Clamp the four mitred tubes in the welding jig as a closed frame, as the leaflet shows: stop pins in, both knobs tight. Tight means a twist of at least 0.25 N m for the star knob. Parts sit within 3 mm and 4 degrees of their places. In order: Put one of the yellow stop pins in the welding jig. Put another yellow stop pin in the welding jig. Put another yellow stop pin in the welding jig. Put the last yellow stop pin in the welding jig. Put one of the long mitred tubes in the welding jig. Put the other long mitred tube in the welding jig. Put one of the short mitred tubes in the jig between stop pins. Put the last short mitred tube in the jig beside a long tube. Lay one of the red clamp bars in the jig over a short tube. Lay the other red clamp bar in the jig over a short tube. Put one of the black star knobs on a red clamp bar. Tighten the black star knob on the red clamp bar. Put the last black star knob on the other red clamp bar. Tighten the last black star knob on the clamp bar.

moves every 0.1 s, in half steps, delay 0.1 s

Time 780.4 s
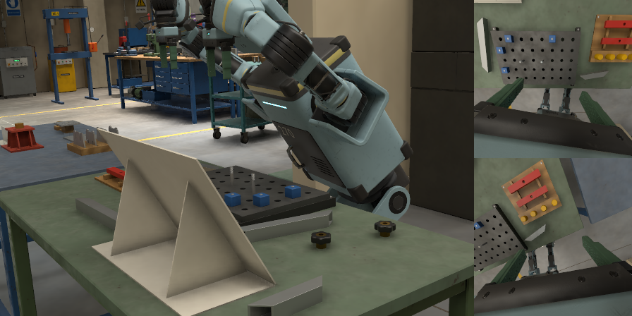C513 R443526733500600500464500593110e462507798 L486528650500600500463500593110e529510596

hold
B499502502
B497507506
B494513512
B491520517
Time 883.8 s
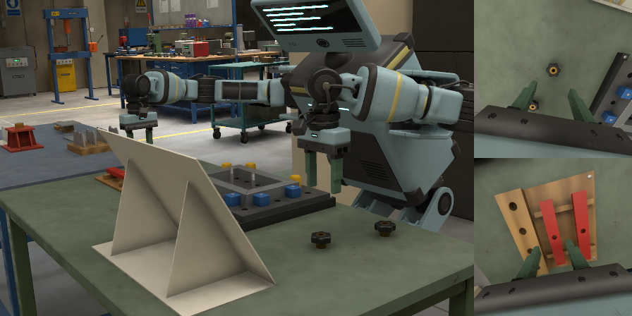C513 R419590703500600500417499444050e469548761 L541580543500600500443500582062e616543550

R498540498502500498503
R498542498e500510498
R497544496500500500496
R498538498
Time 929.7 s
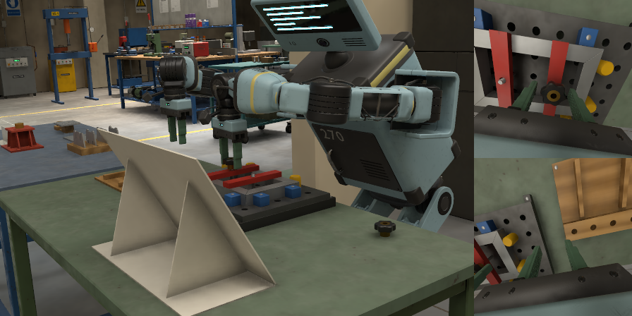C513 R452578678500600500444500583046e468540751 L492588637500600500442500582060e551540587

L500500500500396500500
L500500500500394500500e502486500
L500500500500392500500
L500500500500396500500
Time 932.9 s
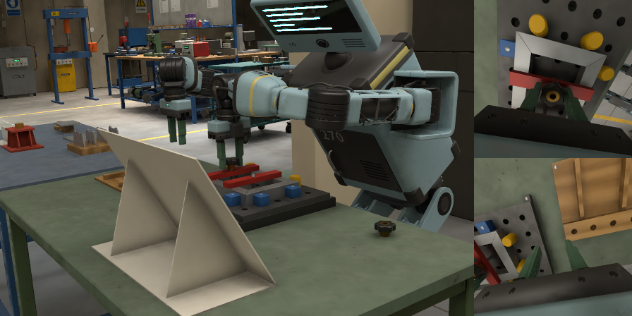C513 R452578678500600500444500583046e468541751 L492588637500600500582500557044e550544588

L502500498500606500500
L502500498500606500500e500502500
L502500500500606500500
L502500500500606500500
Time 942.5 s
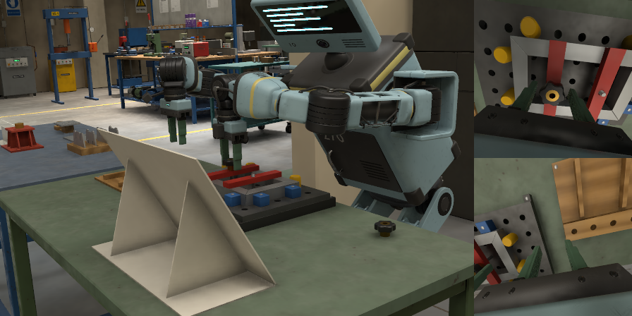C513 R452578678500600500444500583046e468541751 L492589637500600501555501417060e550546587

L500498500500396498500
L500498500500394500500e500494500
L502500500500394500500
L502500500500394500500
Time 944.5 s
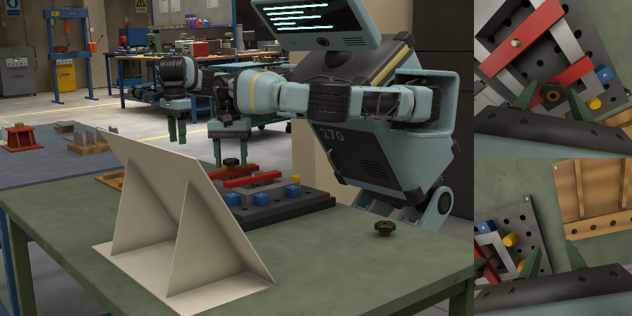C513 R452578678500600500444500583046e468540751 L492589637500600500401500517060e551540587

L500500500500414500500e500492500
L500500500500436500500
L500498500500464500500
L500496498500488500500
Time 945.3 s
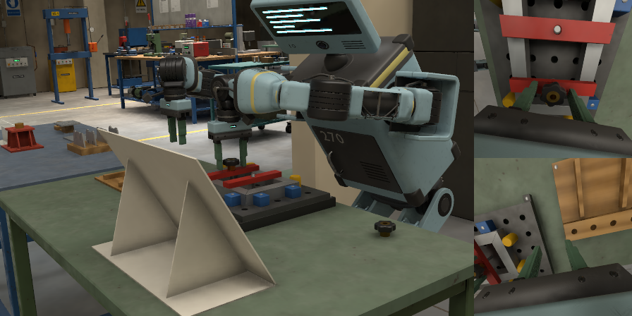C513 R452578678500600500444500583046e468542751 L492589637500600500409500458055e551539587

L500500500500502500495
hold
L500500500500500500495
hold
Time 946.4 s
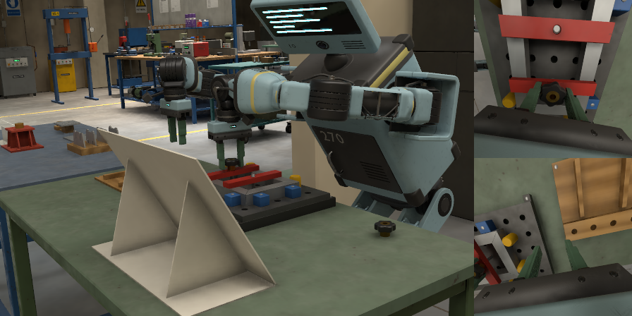C513 R452578678500600500444500583046e468542751 L492589637500600500409500459045e551539587

L500500500500568500500e500502500
L502500500500580500500
L502500500500586500500
L502500502500586500500
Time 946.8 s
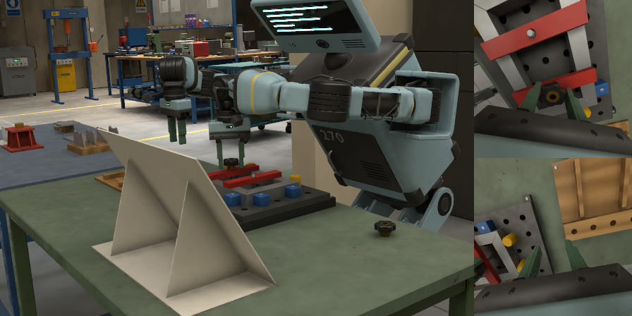C513 R452578678500600500444500583046e468541751 L492589637500600500400500505045e551540587

L502498502500586500500e500502500
L502498502500588500500
L502498502500586500500
L502498502500586500500
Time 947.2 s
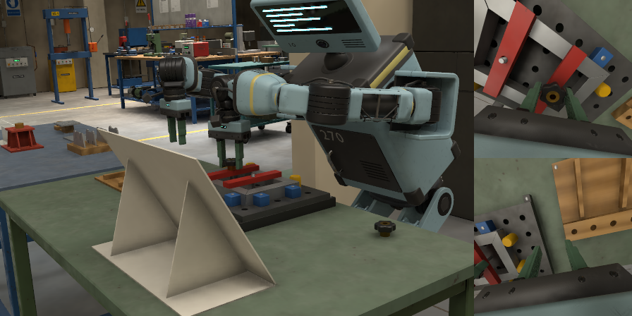C513 R452578678500600500444500583046e468541751 L492589637500600500423500564045e551541587

L502498502500588500500e504500497
L504498501500588500500
L504498499500586500500
L504500499500588500500
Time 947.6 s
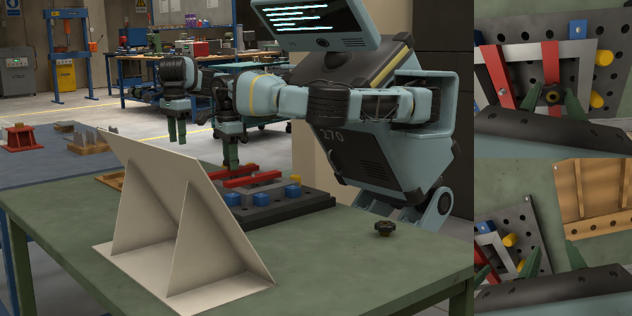C513 R452578678500600500444500583046e468540751 L492589637500600500478500597045e551542588

L504500499500586500500e503502495
L504500499500586500500
L504500499500586500500
L504500499500588500500
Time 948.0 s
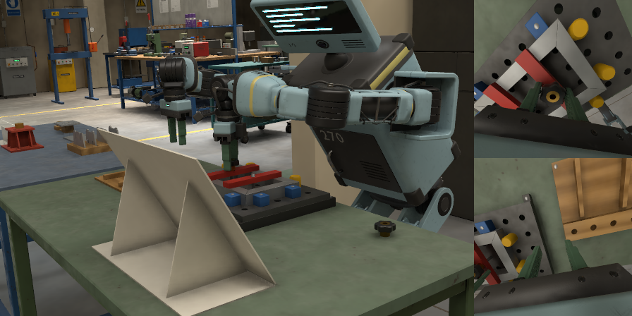C513 R452578678500600500444500583046e468541751 L492589637500600500541500591045e550543588

L504500497500588500500e502500498
L504500497500584500500
L504500497500570500500
L504498497500552500500
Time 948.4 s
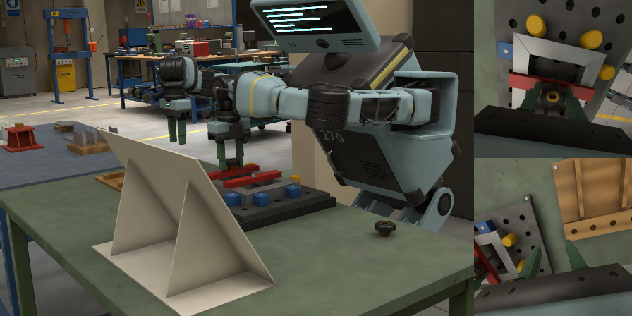C513 R452578678500600500444500583046e468541751 L492589637500600500588500548045e550544588

L502498498500530500500
hold
hold
hold
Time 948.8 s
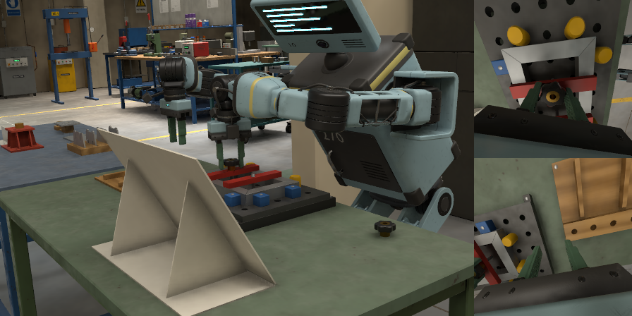C513 R452578678500600500444500583046e468541751 L492589637500600500597500524045e550545588

L503500495500524500500
L503500495500552500500
L503500495500562500500e503496495
L503500495500558500500
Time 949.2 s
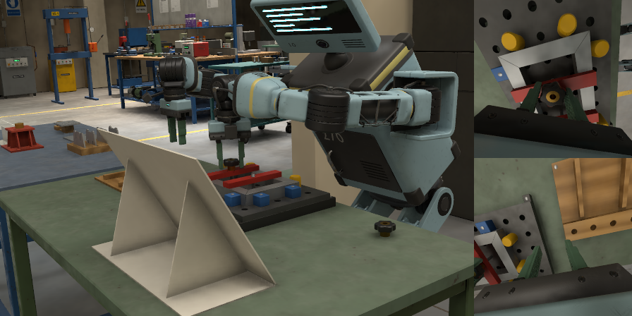C513 R452578678500600500444500583046e468541751 L492589637500600500600500506045e550545588

L501500496500536500500
hold
hold
hold
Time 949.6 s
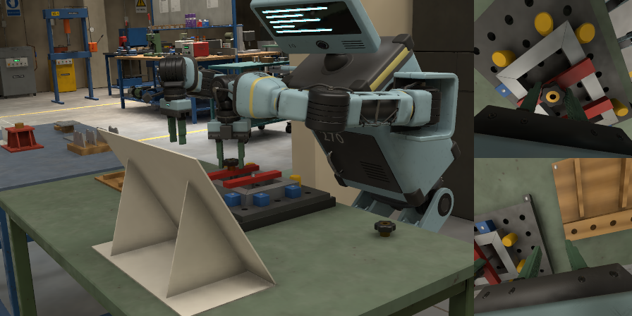C513 R452578678500600500444500583046e468541751 L492589637500600500597500478045e550545588

hold
L501500496500524500500
L501500496500552500500
L501500496500562500500
L502500498500556500500
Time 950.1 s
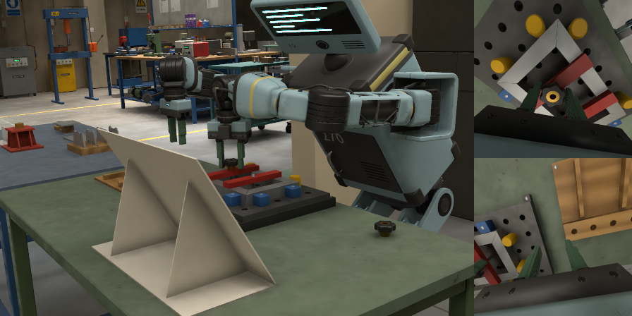C513 R452578678500600500444500583046e468541751 L492589637500600500591500459045e550545588

L502500498500536500500
Le504494497
hold
hold
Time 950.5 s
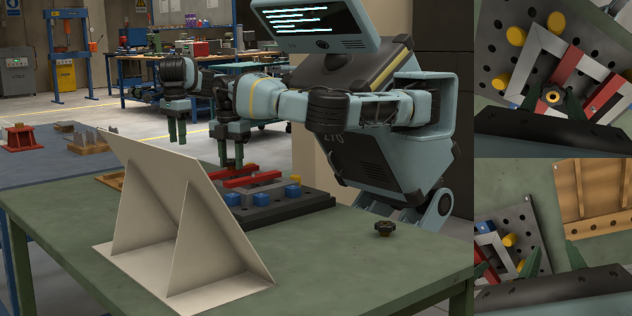C513 R452578678500600500444500583046e468541751 L492589637500600500577500436045e550545588

hold
hold
L502500498500526500500
L502500498500552502500
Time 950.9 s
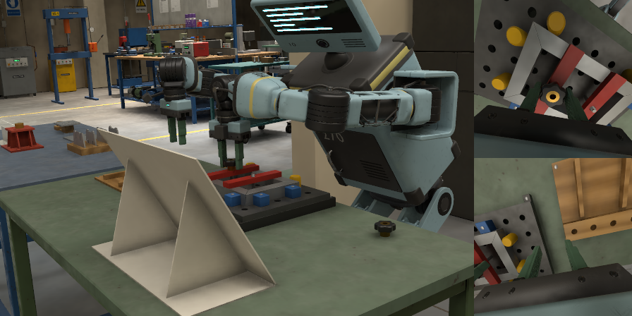C513 R452578678500600500444500583046e468541751 L492589637500600500577500436045e550545588

L500500498500562502500
L500500498500558500500
L500500498500538500500
hold
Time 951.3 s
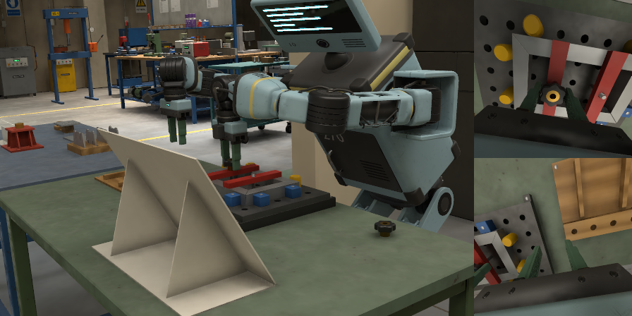C513 R452578678500600500444500583046e468541751 L492589637500600500546500411045e550546588

L502500500
L502500500500502500505
hold
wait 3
L502500500502500500490
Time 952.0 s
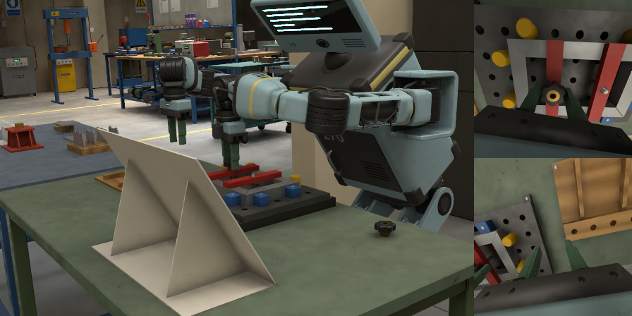C513 R452578678500600500444500583046e468541751 L492589637500600500540500408044e550546588

L502500500502502500500
L502500500500510500500
L502500500500518500500
L502500500500522500500
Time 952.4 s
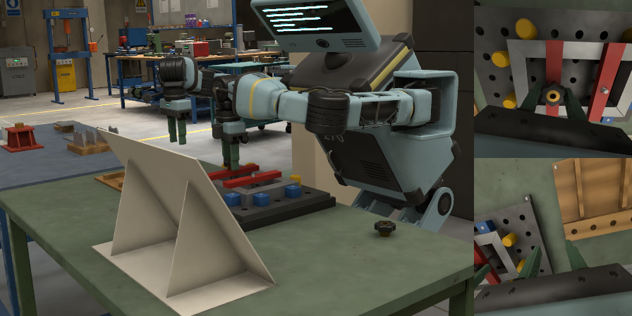C513 R452578678500600500444500583046e468541751 L492589637500600500538500407044e550546588

L502500500500522500500e502494498
L500500500500522500500
L500500498500522500500
L500498498500514500500
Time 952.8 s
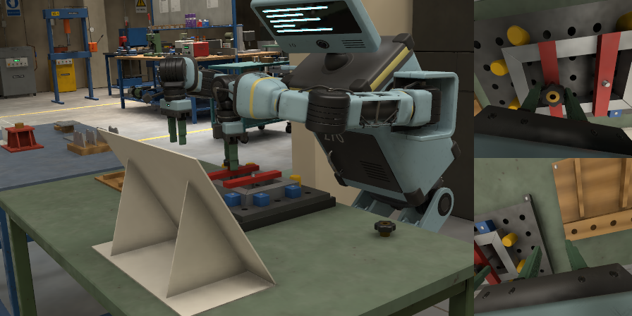C513 R452578678500600500444500583046e468541751 L492589637500600500522500403043e550546588

L500498500500504500490
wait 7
L502498498
hold
hold
hold
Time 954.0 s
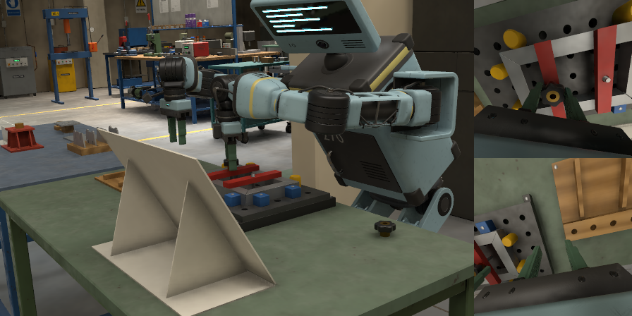C513 R452578678500600500444500583046e468541751 L492589637500600500516500401041e550546588

L500498498500508500500
L500498498500516500500
L502498498500520500500
L502498498500518500500
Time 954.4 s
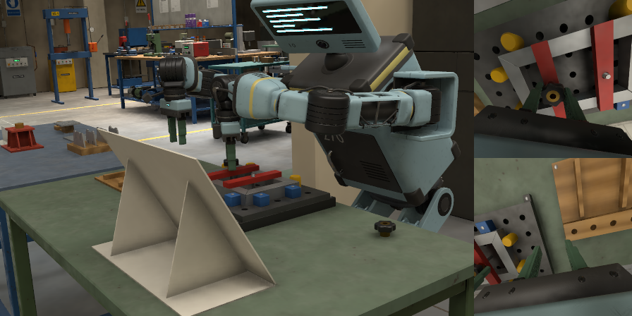C513 R452578678500600500444500583046e468541751 L492589637500600500510500400040e550546588

L502498498500510500490
L502498498500506500500
hold
hold
hold
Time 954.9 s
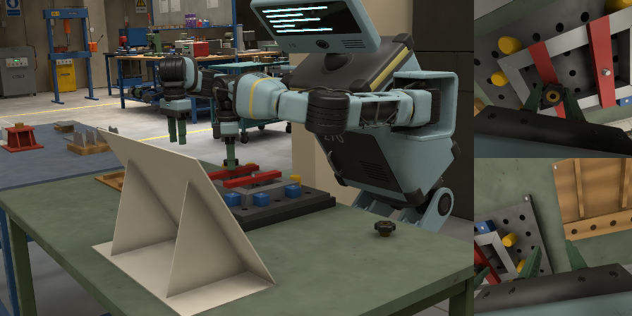C513 R452578678500600500444500583046e468541751 L492589637500600500502500400038e550546588

L502498498500504500522
hold
hold
hold
hold
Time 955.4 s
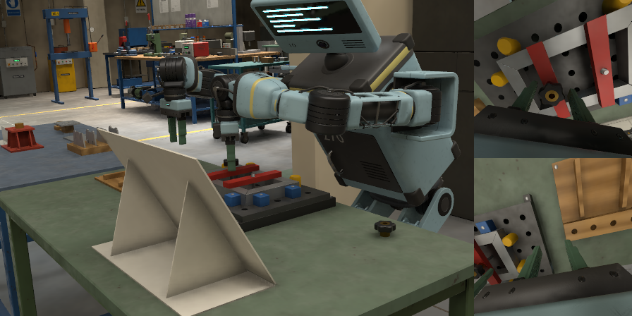C513 R452578678500600500444500583046e468541751 L492589637500600500501500400060e550546587

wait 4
L500502500
hold
hold
hold
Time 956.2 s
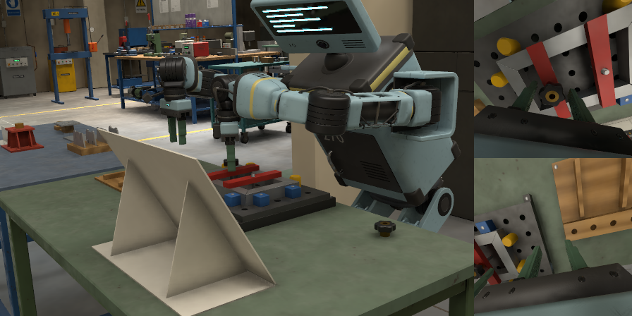C513 R452578678500600500444500583046e468541751 L492589637500600500501500400060e550546587

L498482500500492500500
L498462498500482500500
L505450495500472500500
L516448487500468500500e514466487
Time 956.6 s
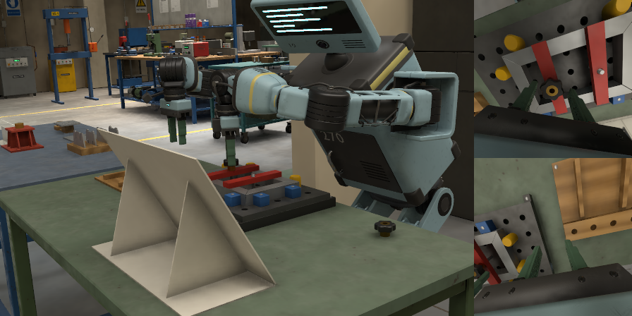C513 R452578678500600500444500583046e468541751 L492584636500600500510500400060e550544588

L531462472500464500500e527468469
Re498498500 L541484460500464500500e540468454
L548498452500464500500
L549494448500464500500
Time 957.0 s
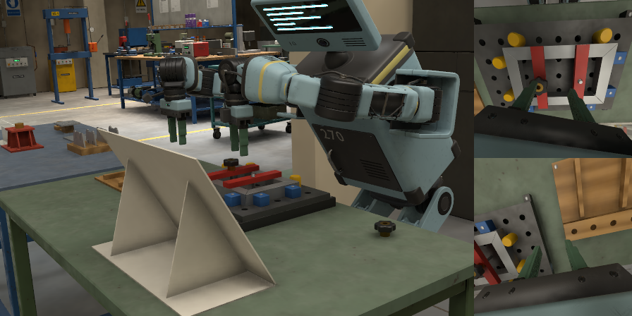C513 R452578678500600500444500583046e468541751 L498578631500600500533500405060e556538582

L552498450502464498500e550498450
L550500452502464498500
L552500452500464500500
L550498452500466500500
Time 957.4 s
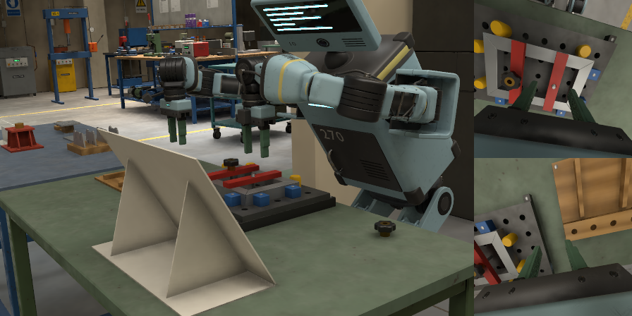C513 R452578678500600500444500583046e468541751 L510577619500600501560501420060e567537571

L552500450500464498500e558496461
L552500450500464498500
L551500448500464498500
L552500450500464500500
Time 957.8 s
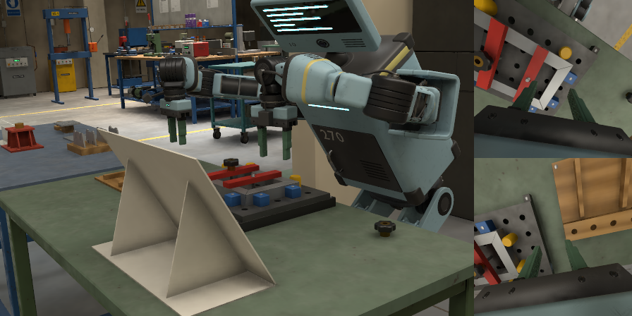C513 R452578678500600500444500583046e468541751 L520577610500600500577501436060e579537562

L552502452500464500500
L552502452500464498500
L552502450500464498500e569500477
L550504450500464500500
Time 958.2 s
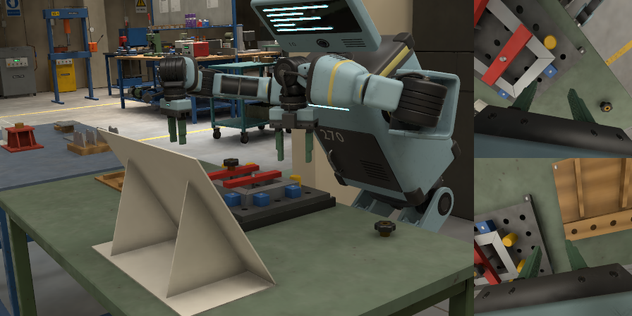C513 R452578678500600500444500583046e468541751 L533577597500600500593500463060e594538555

L550506452500466500500
L550510452500466498500
L550512450500464498500
L550512450500464500500
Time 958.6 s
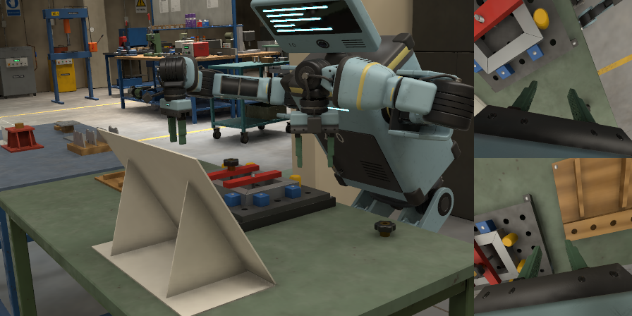C513 R452578678500600500444500583046e468541751 L544579587500600500599500489060e609540551

L549514448500464500500
L549516448500464498500e571510499
L550518450500464498500
L548516454500464500500
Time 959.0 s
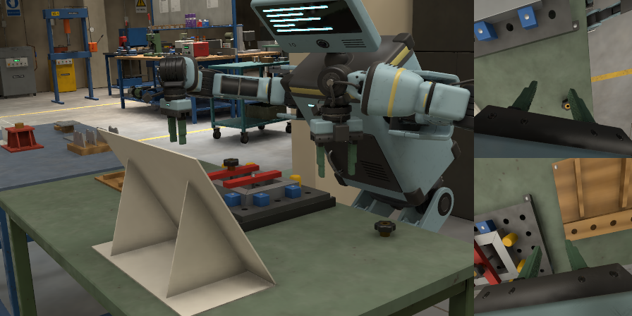C513 R452578678500600500444500583046e468541751 L555582576500600500599500516060e624543550

L548516452500464500500
L550516450500464500500
L550516450500464500500
L550518450500464498500
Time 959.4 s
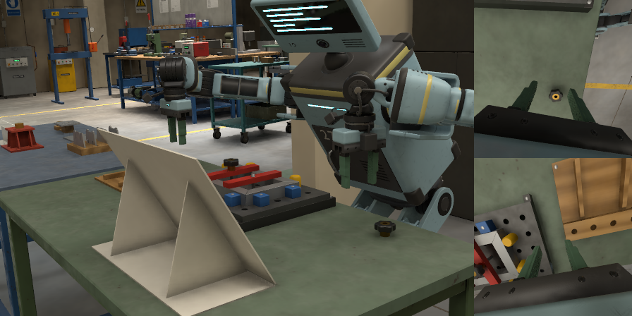C513 R452578678500600500444500583046e468541751 L566586565499600501590500543060e639546552

L548520452500464498500
L543524457500466500500
L529538470500470500500
L515548485500478500500
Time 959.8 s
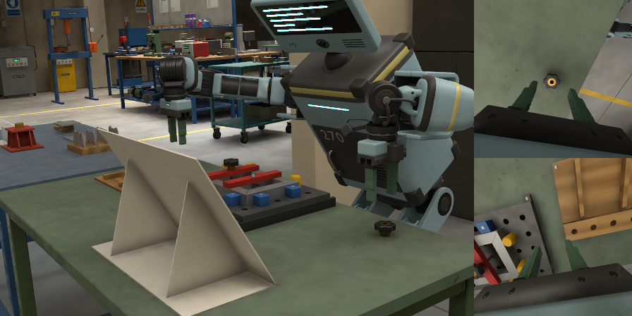C513 R452578678500600500444500583046e468541751 L575590556500600501578500563060e651549556

L507544493500486498500
L502532498500490500500
L498518500
L500506500
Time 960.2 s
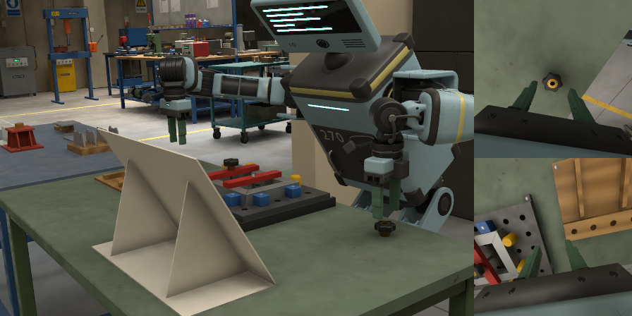C513 R452578678500600500444500583046e468541751 L577599554500600501569500573060e654550557

hold
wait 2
L498510500
L498520500
L500528502
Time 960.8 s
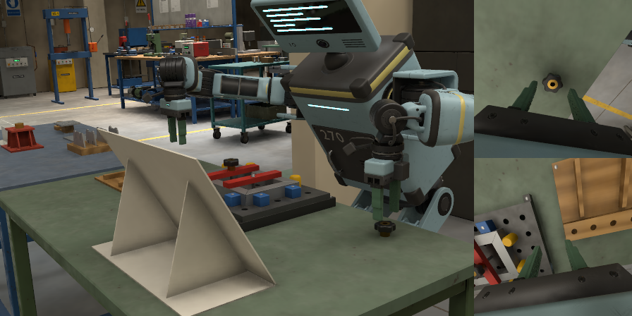C513 R452578678500600500444500583046e468541751 L577600554499600501569500572060e654551557

L500532502
L500532500
L498526500
L498518500
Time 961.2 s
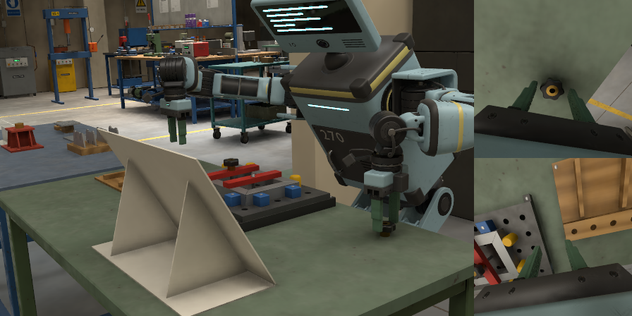C513 R452578678500600500444500583046e468541751 L577606554500600501569500572060e654552557

L500510500
L500504500
L500502500
L500502498
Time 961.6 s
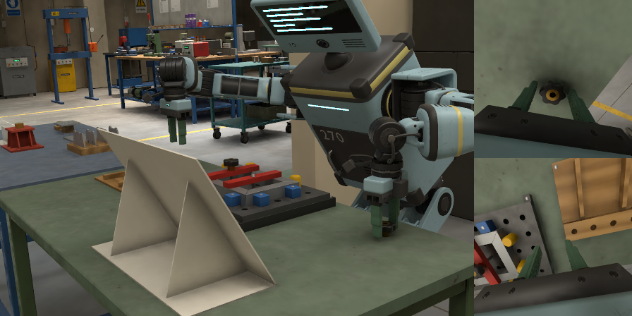C513 R452578678500600500444500583046e468541751 L576609554500600501569500572060e654552557

L500502498500500500460
L500500500500500500460
L500500502500500500460
L500500500500500500460
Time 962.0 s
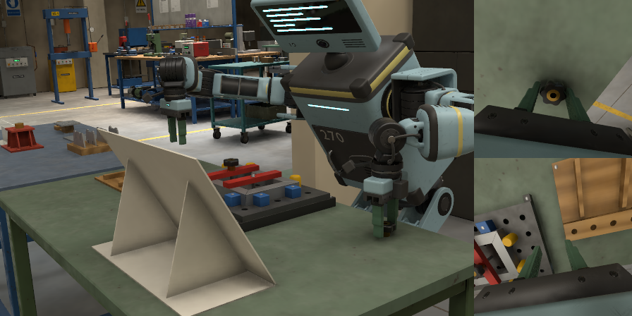C513 R452578678500600500444500583046e468541751 L576610554500600501569500572042e654552557

L500500500500500500490
L500500500500500500490
L500500500500500500490
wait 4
L500482500500492500500
L498462500500482500500
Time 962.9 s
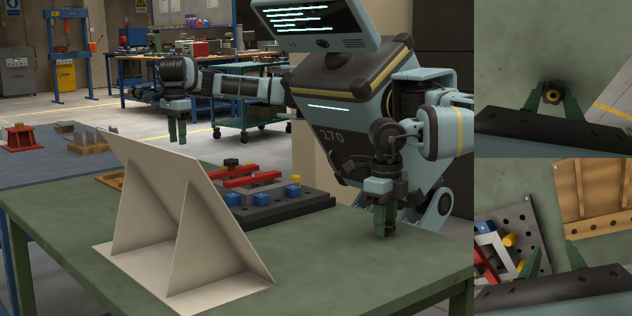C513 R452578678500600500444500583046e468541751 L576610554500600501568500573038e654552557

L494446503500474500500
L491438508500468498500
L484448513500464498500
L479466518500464500500
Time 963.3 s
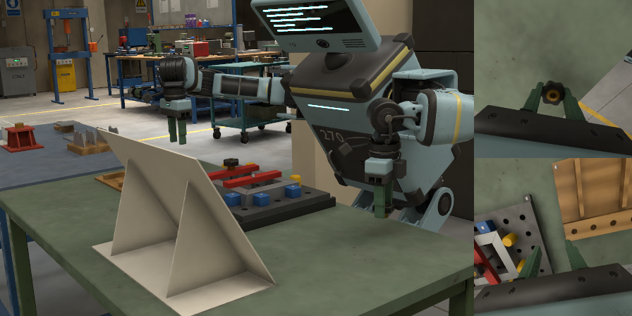C513 R452578678500600500444500583046e468541751 L575598555500600500551500586038e652551556

L474476525500466500500
L471478528500466500500e467488488
L467480531500464500500
L465482531500464500500
